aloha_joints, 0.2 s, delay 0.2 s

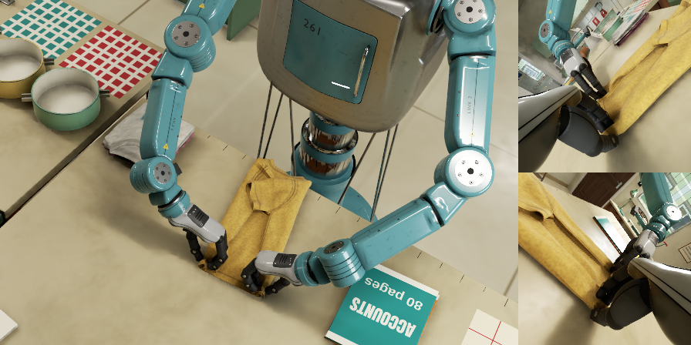R joints 71 0 -93 24 -48 55 79, 561 8 798, 11 16 -98, -16 98 14, 15, tips 14 30 124, 21 62 125, 4 59 125. L joints 60 32 -74 61 111 -45 -75, 550 135 798, 10 -15 -98, -20 96 -17, 12, tips 15 -32 124, 21 -59 125, 4 -60 125. Torso joints 323. Base. Camera 1328 478 2166, -57 -29 -77, -54 84 9
[1.049, 0.550, -1.284, 1.072, 1.934, -0.792, -1.316, 0.13, 0.015, -0.032, 0.124, 0.021, -0.059, 0.125, 0.004, -0.060, 0.125, 1.244, 0.000, -1.615, 0.427, -0.831, 0.959, 1.378, 0.16, 0.014, 0.030, 0.124, 0.021, 0.062, 0.125, 0.004, 0.059, 0.125, 0.323, 0.000, 0.000, 0.000]

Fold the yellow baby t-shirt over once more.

[1.050, 0.537, -1.283, 1.061, 1.931, -0.790, -1.315, 0.00, 0.015, -0.037, 0.124, 0.021, -0.052, 0.126, 0.004, -0.052, 0.125, 1.236, -0.033, -1.608, 0.374, -0.825, 0.972, 1.356, 0.00, 0.015, 0.037, 0.124, 0.021, 0.056, 0.125, 0.004, 0.050, 0.126, 0.323, 0.000, 0.000, 0.000]
